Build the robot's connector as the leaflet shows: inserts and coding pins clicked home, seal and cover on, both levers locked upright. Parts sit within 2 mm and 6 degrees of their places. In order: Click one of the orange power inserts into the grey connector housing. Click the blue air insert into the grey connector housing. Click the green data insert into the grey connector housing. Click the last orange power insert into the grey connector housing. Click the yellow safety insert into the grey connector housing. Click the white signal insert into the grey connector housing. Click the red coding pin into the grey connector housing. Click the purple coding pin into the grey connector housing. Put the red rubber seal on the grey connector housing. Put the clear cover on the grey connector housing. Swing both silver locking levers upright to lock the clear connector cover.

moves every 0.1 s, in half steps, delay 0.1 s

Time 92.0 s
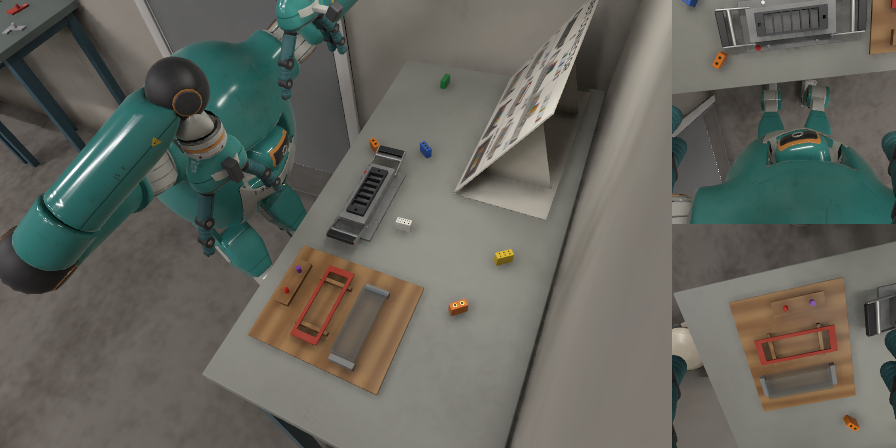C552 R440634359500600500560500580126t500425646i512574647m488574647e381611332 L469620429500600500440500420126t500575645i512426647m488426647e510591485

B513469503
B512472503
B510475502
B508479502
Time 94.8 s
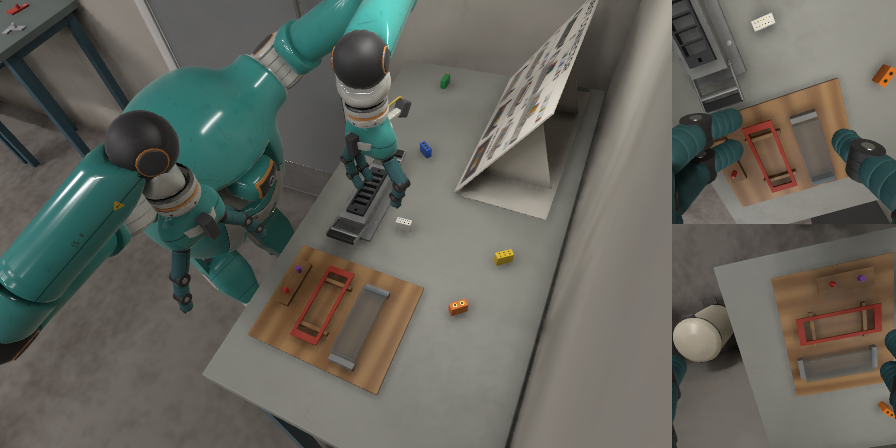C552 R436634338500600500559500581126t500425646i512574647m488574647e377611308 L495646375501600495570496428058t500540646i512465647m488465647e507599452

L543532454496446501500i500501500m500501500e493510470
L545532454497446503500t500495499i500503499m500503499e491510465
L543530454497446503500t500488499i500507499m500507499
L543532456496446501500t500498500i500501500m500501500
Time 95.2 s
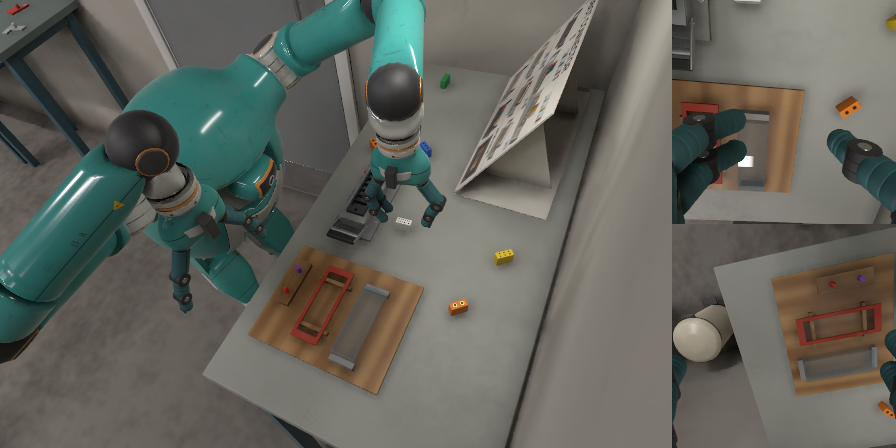C552 R436634338500600500559500581126t500425646i512574647m488574647e377611308 L504653365501600494593497463052t500537645i512468646m488468646e505602444

L543534456496446501500t500500501i500497501m500497501
L543532456495446504500i500495501m500495501
L544534458495448504500
L542536459497448503500
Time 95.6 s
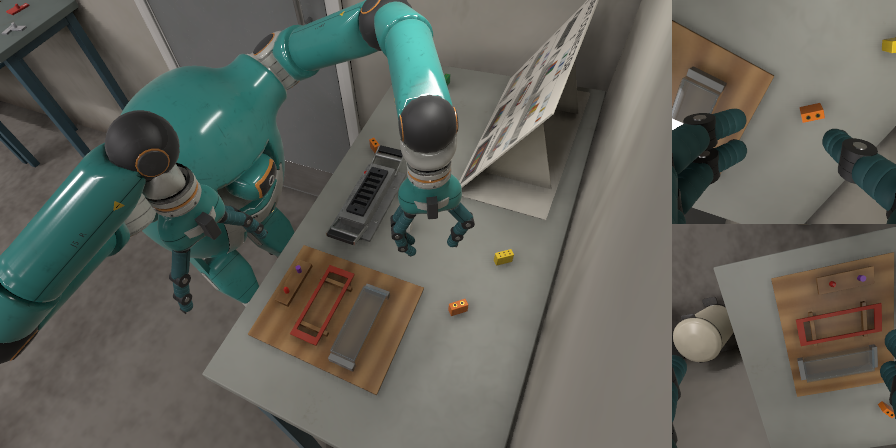C552 R436634338500600500559500581126t500425646i512574647m488574647e377611308 L514660356501600492600499503051t500535646i512467647m488467647e503607435

L542536459497446503500
L542536457496448501500
L532546467496462501500
L520556478498474501500
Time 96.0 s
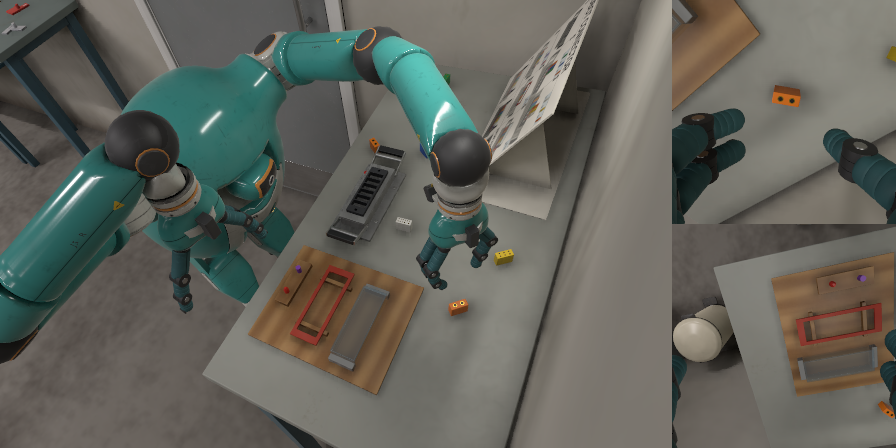C552 R436634338500600500559500581126t500425646i512574647m488574647e377611308 L523668347502600490591502541052t500535646i512466647m488466647e500615424

L511556490498486501500
L502548495
L499532498
L500518500
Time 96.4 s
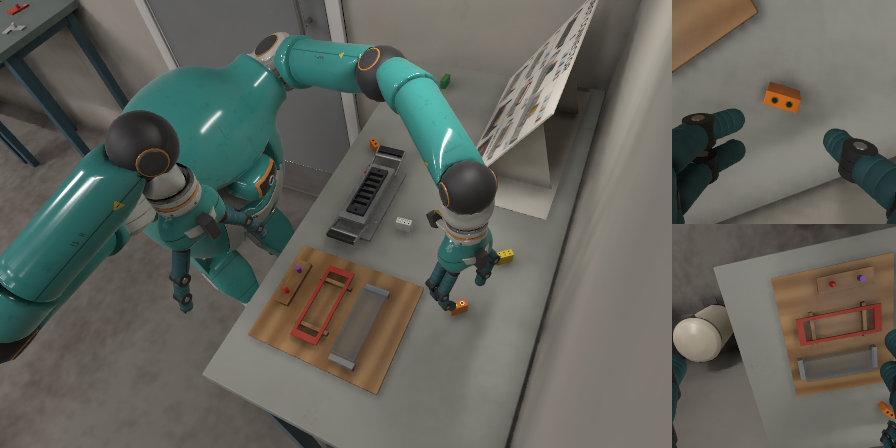C552 R436634338500600500559500581126t500425646i512574647m488574647e377611308 L525679345502599490587503548052t500535646i512466647m488466647e500622421

L500508500
hold
hold
hold
L499520498500498500500
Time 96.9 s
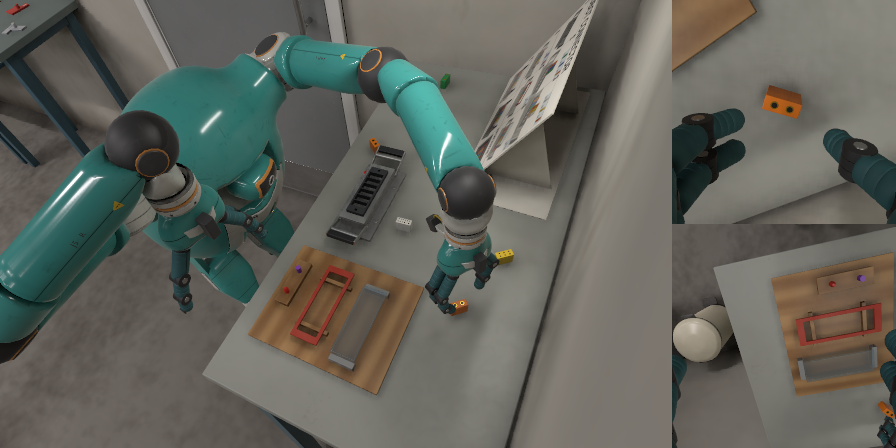C552 R436634338500600500559500581126t500425646i512574647m488574647e377611308 L525681344502599490587503548052t500535646i512466647m488466647e501623422

L500542496500496500500t500496500i500504500m500504500
L501546497t500495499i500504499m500504499
L500536500t500497500i500503500m500503500
L498524501t500495499i500504499m500504499
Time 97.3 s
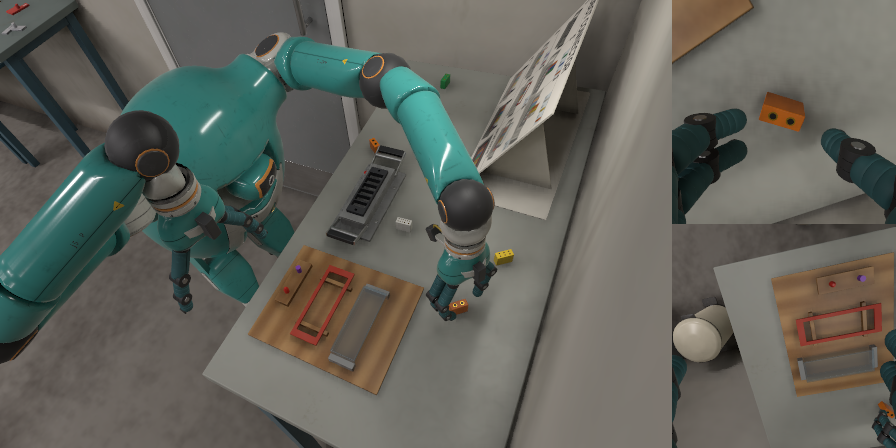C552 R436634338500600500559500581126t500425646i512574647m488574647e377611308 L525688344503599490587503550047t500533646i512468647m488468647e501626421

L500514500t500500501i500501500m500501500
L500506500
Lt500501500
hold
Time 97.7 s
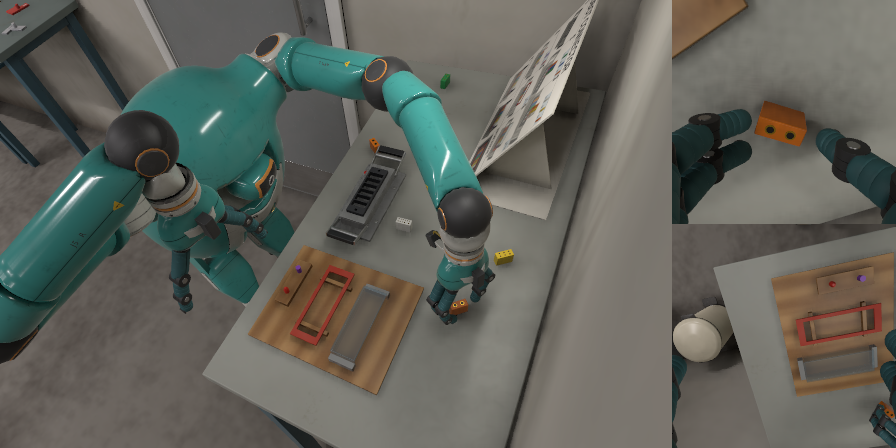C552 R436634338500600500559500581126t500425646i512574647m488574647e377611308 L525691344503599490587503550043t500531646i512471646m488471646e502628421

Lt500495499i500504500m500504500
Lt500488500i500511500m500511500
Li500511500m500511500
Lt500489500i500512500m500512500
Lt500498499i500502499m500501499
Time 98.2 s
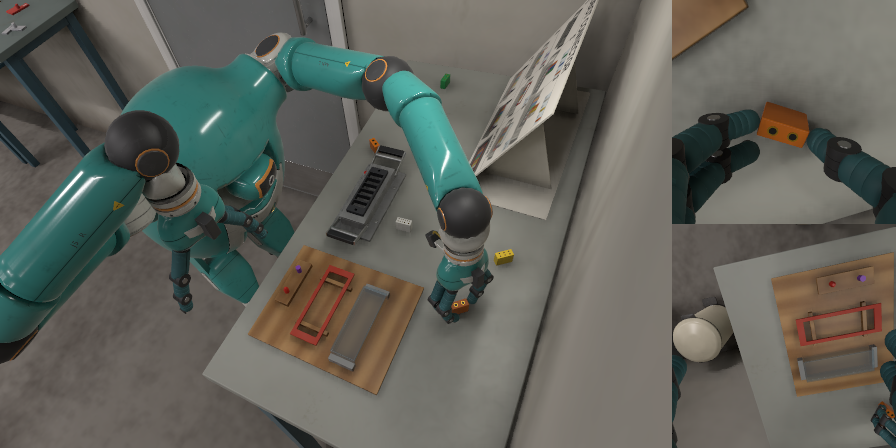C552 R436634338500600500559500581126t500425646i512574647m488574647e377611308 L525691344503599490587503550026t500522646i512478647m488480646e502628421

Lt500492496i500507497m500503498
Lt500486494i500512495m500506497
Lt500485494i500513495m500508497
Lt500485495i500516495m500508498
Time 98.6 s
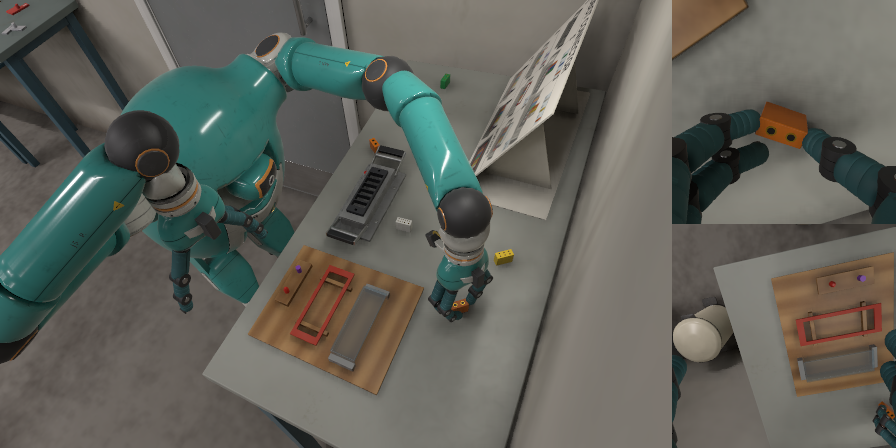C552 R436634338500600500559500581126t500425646i512574647m488574647e377611308 L525691344502599490587503550022t500520645i512477647m488484645e502628421

Lt500487495i500518494
L500498500i500520494m500503499
L500490500m500502500
L500478500
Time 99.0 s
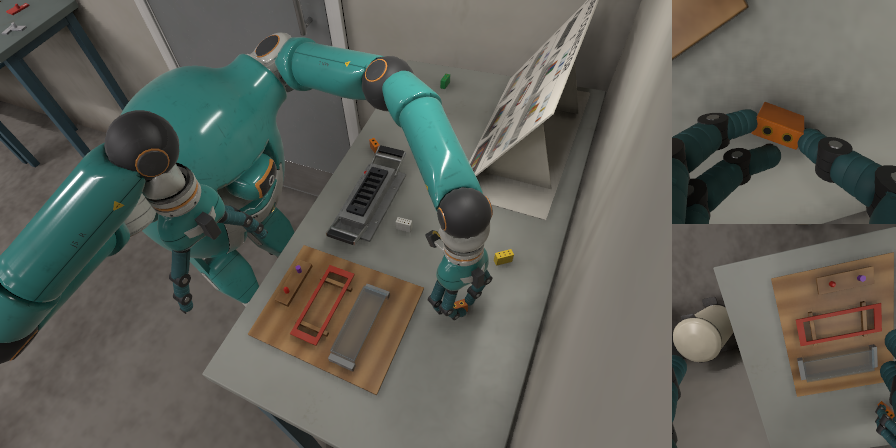C552 R436634338500600500559500581126t500425646i512574647m488574647e377611308 L525691344503599490587503550017t500517644i512476647m488491643e502628421

L502470499
L502468499
L499480498
L499492498
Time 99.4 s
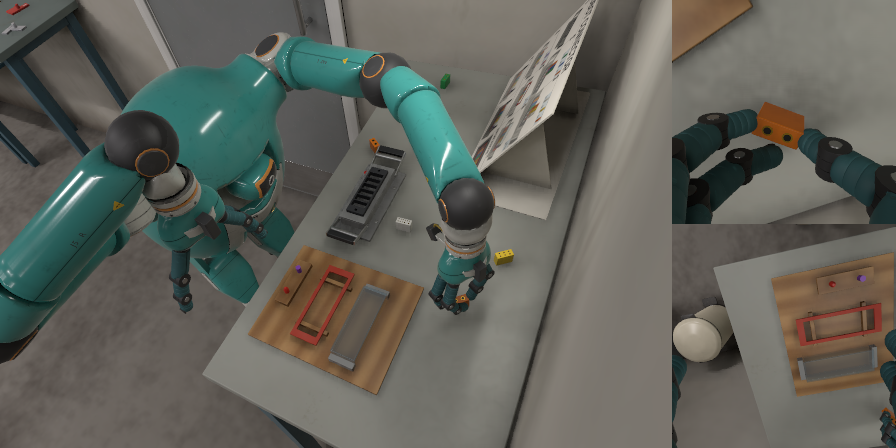C552 R436634338500600500559500581126t500425646i512574647m488574647e377611308 L525685344502599490587503550016t500517644i512476647m488492643e501625421

hold
hold
L490498525501506497500
L478494551505514496500
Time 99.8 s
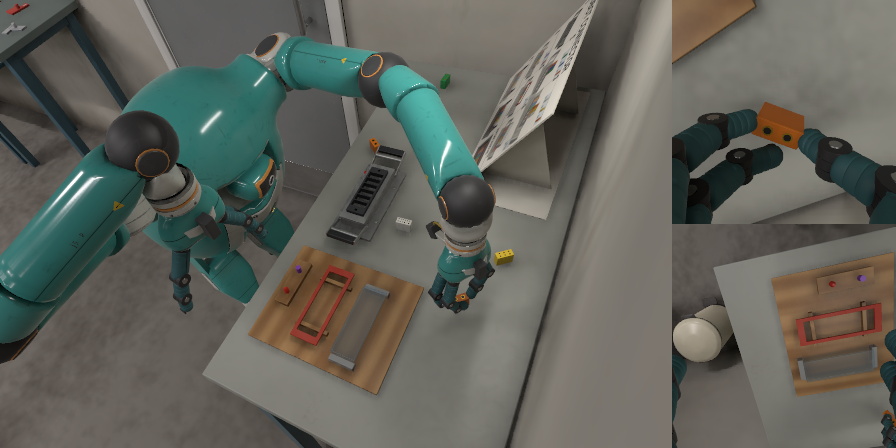C552 R436634338500600500559500581126t500425646i512574647m488574647e377611308 L525685344502599490587503550016t500517644i512476647m488492643e501625421

L468490576508518497500
L461490589509522497500e532446580
L460492598509524497500e526446582
L458492599509526497500
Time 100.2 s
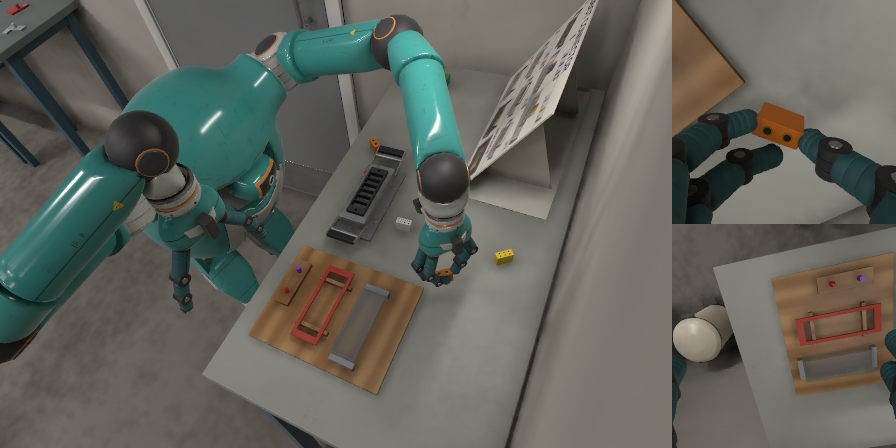C552 R436634338500600500559500581126t500425646i512574647m488574647e377611308 L519683359505600494592498538016t500517644i512476647m488492643e508615436

L459486596510526498500
L459488596512524498500
L461486596512524498500
L461488597512524498500t500488496i500521493
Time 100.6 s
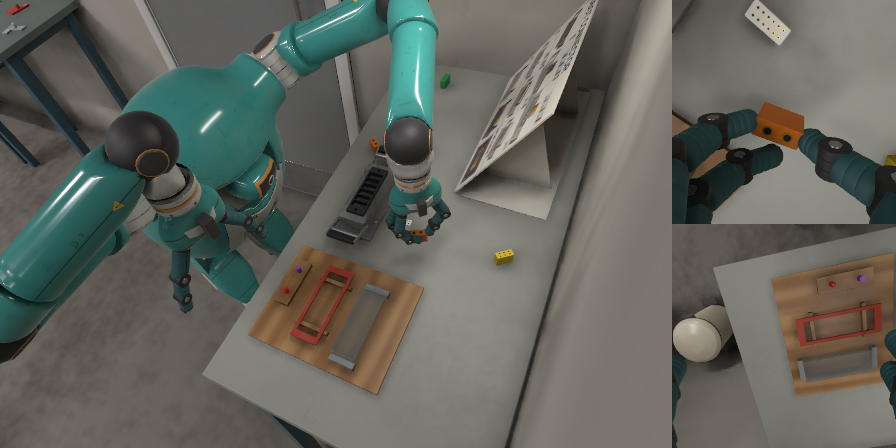C552 R436634338500600500559500581126t500425646i512574647m488574647e377611308 L509681380507600499598493520016t500517644i512476647m488492643e512606453

L461488596513524500500
L460486594513526500500
L460486594513526500500e494482564
L459486590511524500500e491484563
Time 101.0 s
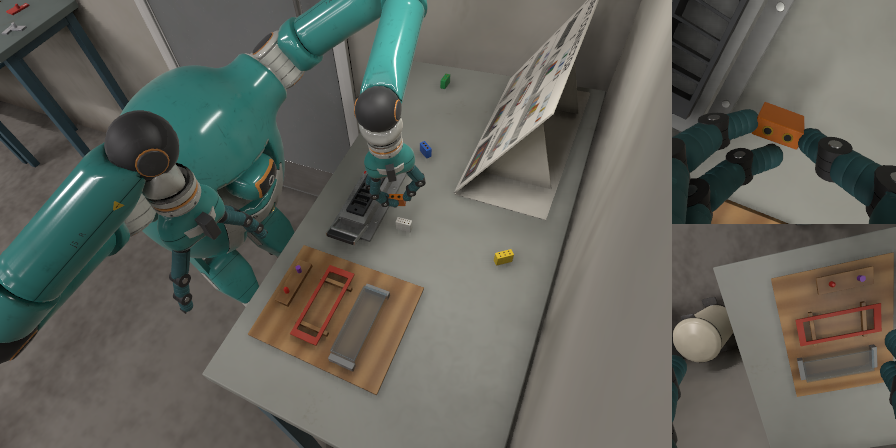C552 R436634338500600500559500581126t500425646i512574647m488574647e377611308 L500678404510599506600490498017t500518645i512476647m488492643e512601472

L464488582511520500500e494490553
L473490565509516501500
L481504541507512502500
L489514521504506500500
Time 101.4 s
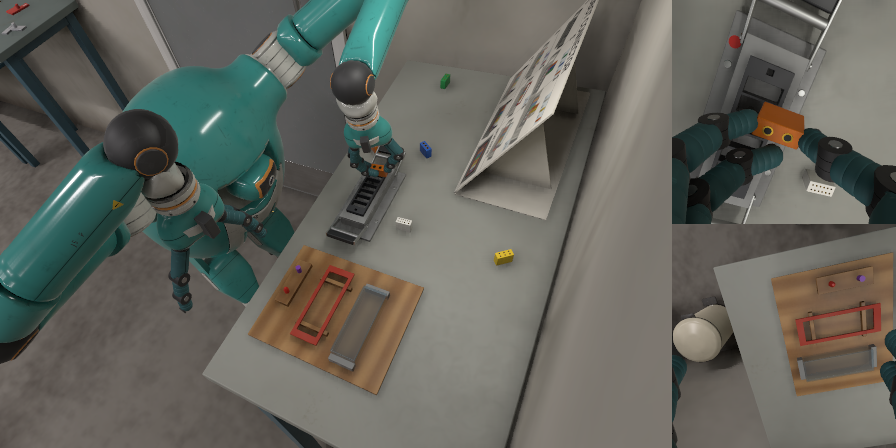C552 R435634338500600500559500581126t500425646i512574647m488574647e377611308 L492676420511599511598491483017t500518645i512476647m488492643e511600482

L494516507
L498512501
L500508500
hold
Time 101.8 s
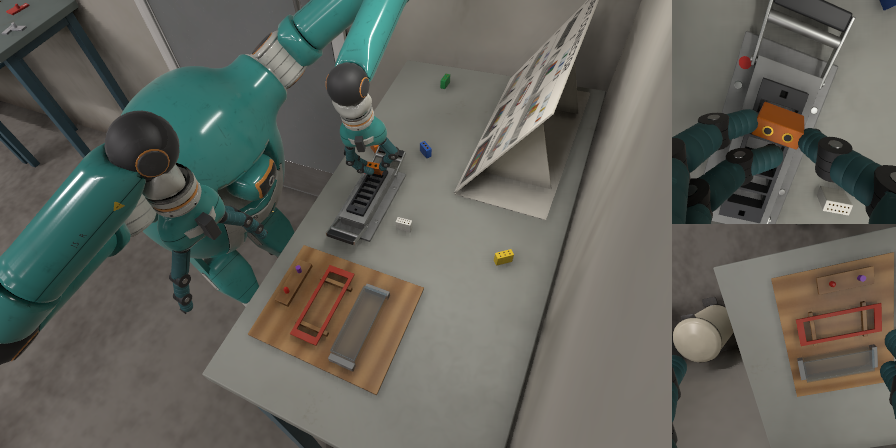C552 R436634338500600500559500581126t500425646i512574647m488574647e377611308 L491678422511599512598491481017t500518645i512476647m488492643e512600481

hold
hold
L497500497500502500500
L494502496500504500500
L496504500
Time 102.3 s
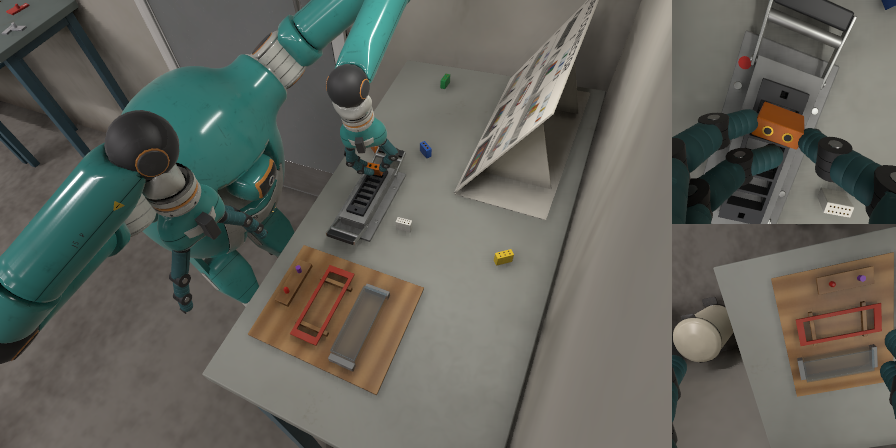C552 R436634338500600500559500581126t500425646i512574647m488574647e377611308 L491679421511599512598491481017t500518645i512476647m488492643e512600481

L501506502i500522493m500501500
L501510504
L501512502498500501500
L500508500
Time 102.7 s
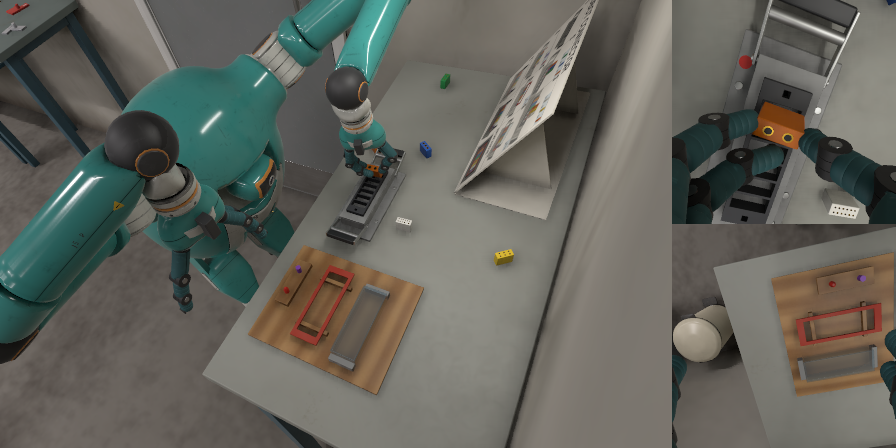C552 R436634338500600500559500581126t500425646i512574647m488574647e377611308 L491680422511599512598491480016t500518645i512476647m488493643e512601480

L500504500
L497502497
L492500496
L495500498497500503500
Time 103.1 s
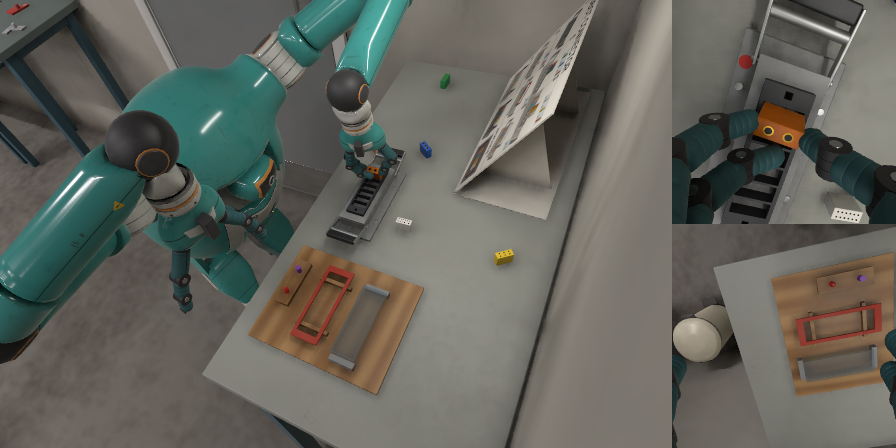C552 R436634338500600500559500581126t500425646i512574647m488574647e377611308 L490682421511599511598491480016t500518645i512476647m488493643e513602480

L500500500494498507500
L504502505490498512500
L505504507485498518500
L507508508483498523500
